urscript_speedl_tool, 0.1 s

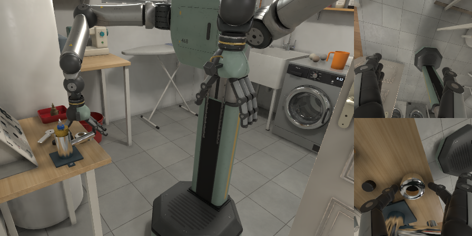R -384 550 904, 0 100 0, 94 0 35, 65, tips 0 -42 145, 23 97 134, 0 40 146, -23 101 131. L 126 241 556, 0 100 0, -73 0 69, 126, tips 0 76 145, 23 -74 147, 0 -74 147, -23 -74 147. Base. Camera 573, 2 44 90, 100 -5 0

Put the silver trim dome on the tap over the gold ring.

speedl(in_tool([0.000, 0.000, 0.000, 0.00, 0.00, 0.00]), a=5) # right
rq_move(135) # right
set_thumb([0.000, 0.026, 0.000]) # right
set_index([0.000, 0.014, -0.010]) # right
set_middle([0.000, -0.026, 0.000]) # right
set_ring([0.000, 0.000, 0.000]) # right
speedl(in_tool([0.000, 0.000, 0.000, 0.00, 0.00, 0.00]), a=5) # left
rq_move(0) # left
set_thumb([0.000, 0.000, 0.000]) # left
set_index([0.000, 0.000, 0.000]) # left
set_middle([0.000, 0.000, 0.000]) # left
set_ring([0.000, 0.000, 0.000]) # left
set_base([0.000, 0.000, 0.00])
